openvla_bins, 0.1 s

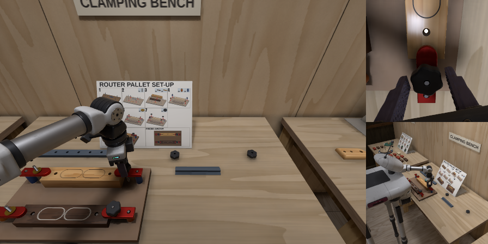R -198 150 594, 0 80 60, -23 -59 77, 50. Base. Head 0 37. Camera 581, 0 -80 -60

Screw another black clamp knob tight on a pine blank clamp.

128 128 128 128 128 128 23 128 128 128 128 128
